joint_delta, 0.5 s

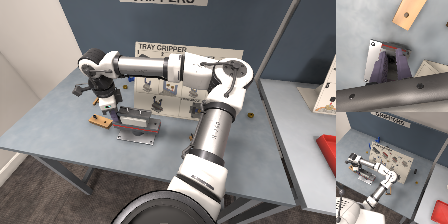R joints 36 103 -85 114 -76 89 -26, 647 171 83, 0 0 -100, 97 25 0, 17. Torso joints 587. Base. Camera 249 -5 527, 67 -5 -74, -7 -100 0

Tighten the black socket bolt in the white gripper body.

R500503496498502497532483
